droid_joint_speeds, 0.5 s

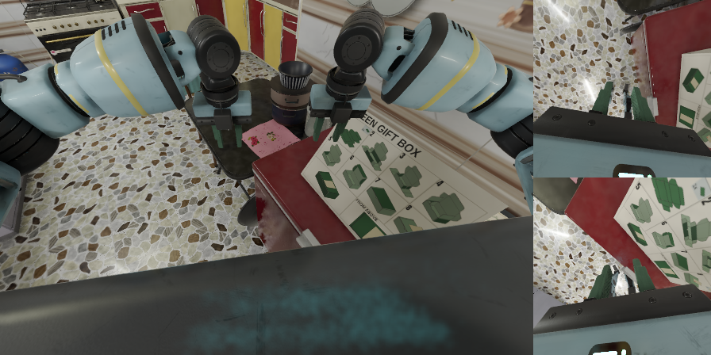R joints 96 43 -75 105 87 -100 70, 460 -210 279, 7 0 -100, -17 -99 -1, 38. L joints 102 14 -84 86 87 -97 69, 478 26 273, 7 2 -100, -5 -100 -2, 34. Torso joints 509. Base. Head -8 52. Camera 99 -10 605, 61 -9 -79, -14 -99 0

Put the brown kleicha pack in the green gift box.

[-0.03, 0.34, 0.13, 0.15, 0.15, -0.02, 0.51, 0.60, 0.00, 0.00, 0.00, 0.00, 0.00, 0.00, 0.00, 0.69, 0.000, 0.000, 0.000, 0.000, 0.00, 0.00]
